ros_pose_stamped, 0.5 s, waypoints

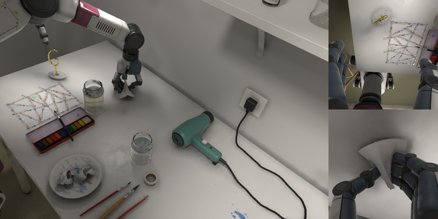R 755 -290 761, -4 4 -100, -66 75 6, 14, tips 0 -12 139, 23 25 146, 0 20 145, -23 18 145. L 526 -57 976, 0 0 -100, 0 -100 0, 126, tips 0 76 145, 23 -74 147, 0 -74 147, -23 -74 147. Camera 174 -947 1481, 58 45 -68, 69 -71 13
right_pose: {position: {x: 0.7551, y: -0.2895, z: 0.7612}, orientation: {x: 0.354, y: -0.935, z: -0.025, w: 0.012}}
right_gripper: {position: 0.0137}
right_thumb: {thumb_x: 0.0000, thumb_y: -0.0117, thumb_z: 0.1387}
right_index: {index_x: 0.0230, index_y: 0.0248, index_z: 0.1459}
right_middle: {middle_x: 0.0000, middle_y: 0.0197, middle_z: 0.1446}
right_ring: {ring_x: -0.0230, ring_y: 0.0179, ring_z: 0.1446}
left_pose: {position: {x: 0.5259, y: -0.0565, z: 0.9757}, orientation: {x: 1.000, y: 0.000, z: 0.000, w: 0.001}}
left_gripper: {position: 0.1261}
left_thumb: {thumb_x: 0.0000, thumb_y: 0.0757, thumb_z: 0.1449}
left_index: {index_x: 0.0230, index_y: -0.0741, index_z: 0.1465}
left_middle: {middle_x: 0.0000, middle_y: -0.0741, middle_z: 0.1465}
left_ring: {ring_x: -0.0230, ring_y: -0.0741, ring_z: 0.1465}

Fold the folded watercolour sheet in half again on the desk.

right_pose: {position: {x: 0.7513, y: -0.3133, z: 0.7671}, orientation: {x: 0.354, y: -0.935, z: -0.025, w: 0.013}}
right_gripper: {position: 0.0051}
right_thumb: {thumb_x: 0.0000, thumb_y: -0.0161, thumb_z: 0.1428}
right_index: {index_x: 0.0230, index_y: 0.0180, index_z: 0.1455}
right_middle: {middle_x: 0.0000, middle_y: 0.0166, middle_z: 0.1453}
right_ring: {ring_x: -0.0230, ring_y: 0.0169, ring_z: 0.1458}
left_pose: {position: {x: 0.5273, y: -0.0571, z: 0.9751}, orientation: {x: 1.000, y: 0.000, z: 0.000, w: 0.001}}
